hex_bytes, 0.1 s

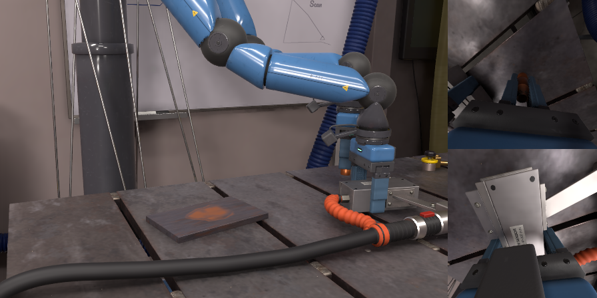R 299 318 912, 0 100 1, 19 1 -98, 70. L 296 283 1080, -1 100 -2, 37 2 93, 22. Camera 333, 0 23 97, 100 -1 0

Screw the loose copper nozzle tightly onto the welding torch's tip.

7E67FD79F8008008005B782A7E47F58BC855823FFF
